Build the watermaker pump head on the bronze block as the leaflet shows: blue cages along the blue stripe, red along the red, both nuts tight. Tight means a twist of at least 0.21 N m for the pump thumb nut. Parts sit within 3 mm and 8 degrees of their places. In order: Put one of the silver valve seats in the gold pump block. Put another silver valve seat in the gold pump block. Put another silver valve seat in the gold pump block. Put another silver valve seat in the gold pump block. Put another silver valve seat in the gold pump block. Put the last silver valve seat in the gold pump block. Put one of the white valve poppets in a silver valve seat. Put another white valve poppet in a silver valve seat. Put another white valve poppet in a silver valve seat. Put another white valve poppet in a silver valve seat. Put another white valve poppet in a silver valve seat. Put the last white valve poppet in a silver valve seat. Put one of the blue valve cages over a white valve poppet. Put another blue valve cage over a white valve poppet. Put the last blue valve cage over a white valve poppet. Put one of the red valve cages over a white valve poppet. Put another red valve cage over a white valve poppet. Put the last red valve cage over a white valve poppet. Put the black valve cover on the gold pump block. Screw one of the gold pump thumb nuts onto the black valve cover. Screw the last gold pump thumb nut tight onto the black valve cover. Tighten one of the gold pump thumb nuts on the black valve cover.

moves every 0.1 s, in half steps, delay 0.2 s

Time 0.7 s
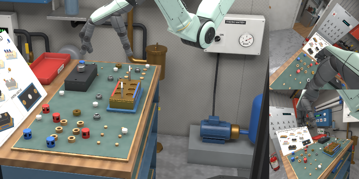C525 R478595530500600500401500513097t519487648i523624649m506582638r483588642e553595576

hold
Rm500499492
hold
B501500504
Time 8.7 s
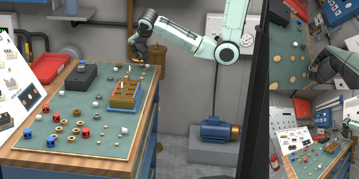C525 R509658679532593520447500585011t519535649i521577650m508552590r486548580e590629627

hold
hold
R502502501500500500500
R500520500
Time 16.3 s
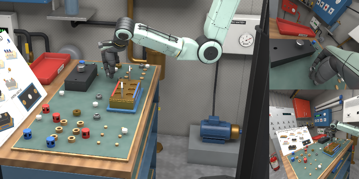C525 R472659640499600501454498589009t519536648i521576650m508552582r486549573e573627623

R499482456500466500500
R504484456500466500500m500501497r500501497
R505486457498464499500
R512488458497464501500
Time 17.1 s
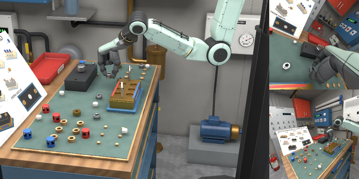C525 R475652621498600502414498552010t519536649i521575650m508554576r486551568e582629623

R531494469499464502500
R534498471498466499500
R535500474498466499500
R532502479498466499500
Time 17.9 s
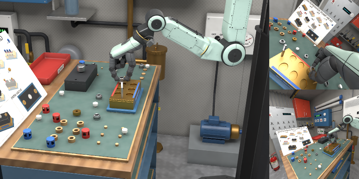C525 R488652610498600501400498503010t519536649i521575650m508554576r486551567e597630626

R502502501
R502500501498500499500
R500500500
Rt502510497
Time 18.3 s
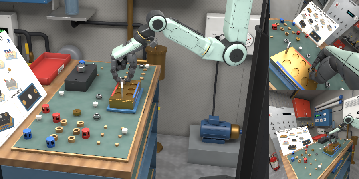C525 R488652610498600500400498499010t519536649i521575650m508554576r486551567e598630626

hold
R499504502
R499506502
R500506500
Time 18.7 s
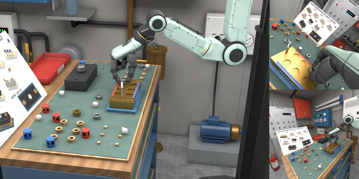C525 R488653610498600500400498499010t520536648i521575650m508554576r486551567e597630626

R500504500
R500504500
hold
hold
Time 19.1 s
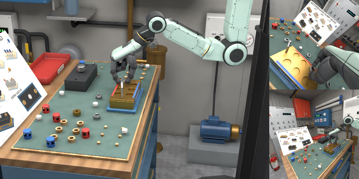C525 R488654610499600500400499499010t520535648i521575650m508554576r486551567e598630626

R500502500500498500500t501507498i501493498
R500502500500496500500t500502500i500498500
R500500500500496500500t500499500i500501500
hold
Rt500499500i500501500
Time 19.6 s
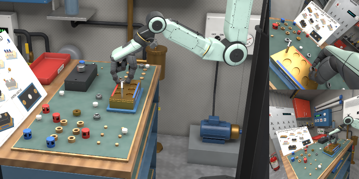C525 R488654610498600500400498498011t520535648i521576650m508554576r486551567e598630626

Rt500499500i500501500
Rt500497500i499503500
R500496500t500492500i499508500m500499503r500499503
R500482500500502500500t500491500i499508499m500500505r500498507
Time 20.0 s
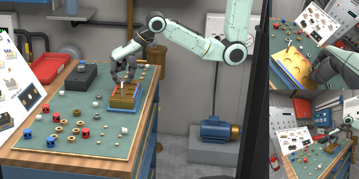C525 R488654610498600500400498497013t519533648i521578650m508554576r486551567e598630626

R500464500500504500500t500496500i499504500m500500507r500497508
R502440501t500501500i500501500m499500507r500499507
R505420507502498501500m500500504r500500505
R524430531504486502500i500499500m500500503r500500503
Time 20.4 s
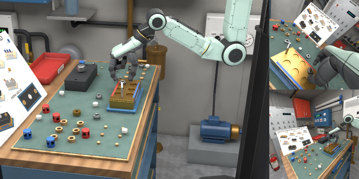C525 R488648610498600500400498499025t519526648i519586650m508553582r486548575e595630626

R543454558506476501500m500500503
R552480575506476501500
R551500581506478501500m500500502
R543512579506478501500m500500502
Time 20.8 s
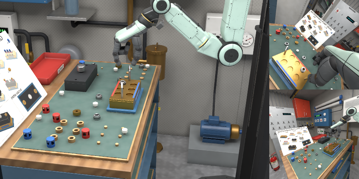C525 R494635618496600503401496487022t520528648i520585650m508553587r487548579e597630626

R535516577504480500500r500500501
R531520576505482498500
R526524581507482499500
R524526584506482501500
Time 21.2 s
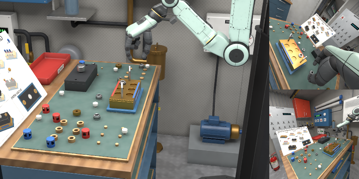C525 R504638636494600505404496471022t520528648i520585650m508553589r487548580e602630624

R520530589506480501500
R515534593506478501500
R507538595507480499500
R502542592507480499500
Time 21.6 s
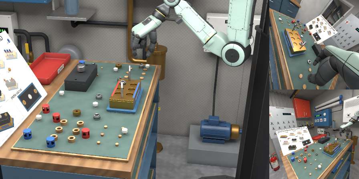C525 R509644655491599508410496456022t520528648i520585650m508553589r487548580e599630625

R497546588506478501500
R495548579506480501500
R495546559506482501500
R496540537506486501500
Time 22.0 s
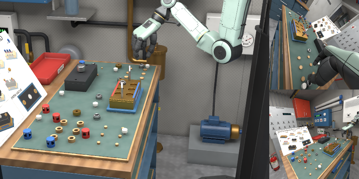C525 R509654675488599510419496442022t519528648i520585650m508553589r487548580e591629634

R497522514
R499506502503498499500
hold
hold
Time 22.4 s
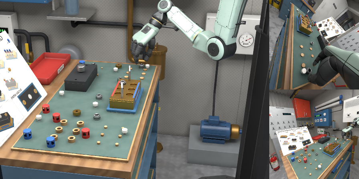C525 R508661682487598512424498435022t519528648i520585650m508553589r487548580e589629636

R500522500t500501500i500497500
R500540500t500505500i501494500
R500530500t500508500i501491500
Rt500510500i501494500
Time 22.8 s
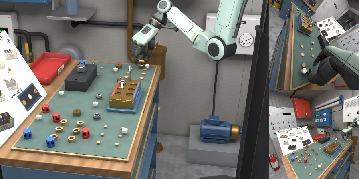C525 R508664682487598512424498435021t520528648i520583650m508553589r487548580e589629635

R500500500t500503500i501494500
Rt500499500i500498500
Rt500502499i500494498m500500499r500500499
R501498498t501508498i501491497m500500496r500500496
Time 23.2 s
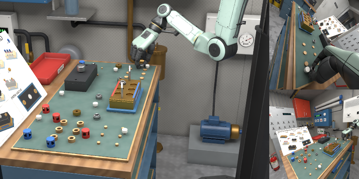C525 R508666682487598512424498435011t519535649i521577651m508553589r487548580e590629635

R502480496t501510497i501491497
R504458489m500500496r500500496
R509444466t501510498i501491498m500500496r500500497
R515440444m500500496r500500497
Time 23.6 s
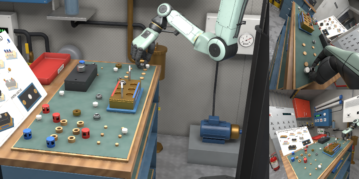C525 R509663682487598512424498435010t520535648i521575650m508553586r487548576e590629635

R516444426m500500496r500501497
R516450417
R511456414498500499500m500500496r500501497
R505462412
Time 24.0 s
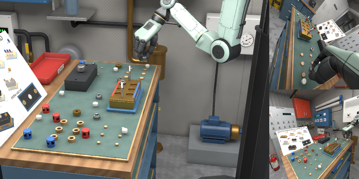C525 R511650668487598513424498435010t520535648i521575650m508553580r487549572e595630628

R502468410m500501497r500501497
R497472407
R490476406
R486482405r500501499
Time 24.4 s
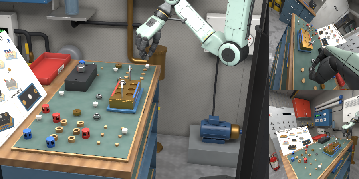C525 R512642649488598513424499435010t520535648i521575650m508554577r486550569e601630623

R478488408
R471496411
R466506413
R463518413
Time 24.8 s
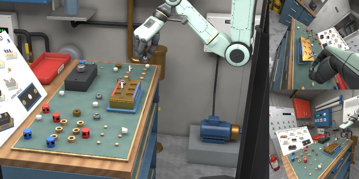C525 R508639628488598513424499435010t520535648i521575650m508554576r486551568e603630624

R465538426
R468554441
R478554465
R490544485
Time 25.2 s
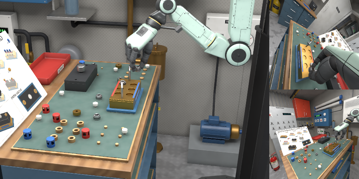C525 R501645611488598513424499435010t520535648i521575650m508554576r486551568e602630626

R497526496
R500510500
hold
R500502500
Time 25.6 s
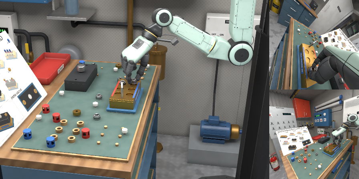C525 R499652607488598512424499435010t520535648i521575650m508554576r486551568e605630626

hold
R500502500
R500504500
R500506500
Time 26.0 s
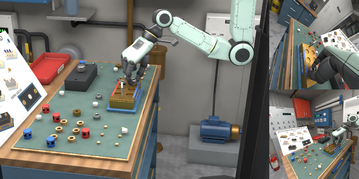C525 R499653607487598512424498435010t520535648i521575650m508554576r486551568e605629626

R500504500
R500504500
hold
R500502500
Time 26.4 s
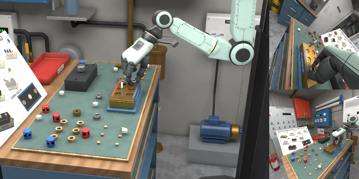C525 R499654607487598512424498435010t520535648i521575650m508554576r486551568e605629626

hold
hold
R500502500500498500500t501505499i501495499
R500502500500496500500t500501500i500499500
Rt500499500i500501500
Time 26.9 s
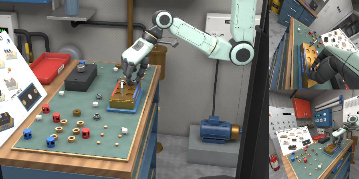C525 R499654607487598512424498435010t520535648i521575650m508554576r486551568e605629626

hold
Rt500499500i500501500
Rt500498500i500501500
Rt500495500i499505500
R500498500t500491500i498510499m500498504r500498505
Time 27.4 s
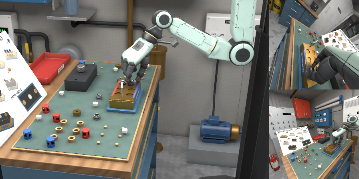C525 R499654607487598512425498434013t519534648i521577650m508554576r486551568e605629626

R500486500500502500500t501490500i499510499m500499504r500497508
R498472504500506500500t500495500i499504500m500498509r500497508
R494464515498514499500t500501500i500499500m500499508r500499506
R488464530495522497500t500503500m499500507r500500504
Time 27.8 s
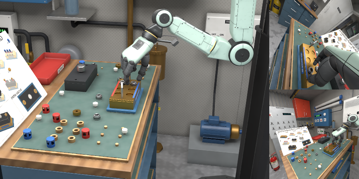C525 R499651608487598512424498435026t520524648i519587650m508552582r487548575e604630626

R480478548493526496500
R472492562493530496500m500501502
R469506569493532496500r500500501
R468514571493530496500
